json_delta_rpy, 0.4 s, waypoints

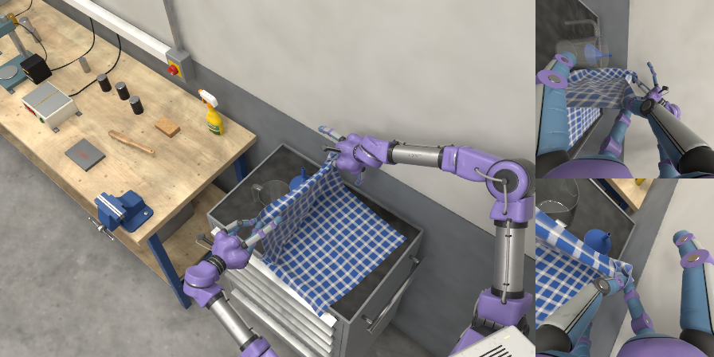R 703 -573 257, 56 -28 -78, -29 -95 13, 0, tips 0 -9 181, 115 0 177, 1 7 182, -115 0 177. L 774 -185 262, 1 -98 -18, 72 -12 69, 0, tips 0 8 181, 115 0 177, -9 -3 180, -116 0 177. Camera 166 390 1640, 40 -43 -81, -80 -60 -7

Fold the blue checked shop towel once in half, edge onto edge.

{"right": {"position": {"x": -42.5, "y": 8.3, "z": -41.5}, "rotation": {"roll": 0.5, "pitch": 8.3, "yaw": -1.6}, "thumb": {"thumb_x": 0.0, "thumb_y": 18.2, "thumb_z": -10.7}, "index": {"index_x": 0.7, "index_y": 0.0, "index_z": -0.6}, "middle": {"middle_x": -1.7, "middle_y": -25.2, "middle_z": -14.1}, "ring": {"ring_x": -0.5, "ring_y": 0.0, "ring_z": 0.0}}, "left": {"position": {"x": -44.1, "y": 10.9, "z": -38.9}, "rotation": {"roll": -2.7, "pitch": -6.0, "yaw": -7.9}, "thumb": {"thumb_x": 0.0, "thumb_y": -17.2, "thumb_z": -10.5}, "index": {"index_x": 0.1, "index_y": 0.0, "index_z": -0.1}, "middle": {"middle_x": 9.6, "middle_y": 20.9, "middle_z": -12.5}, "ring": {"ring_x": 0.1, "ring_y": 0.0, "ring_z": 0.1}}}
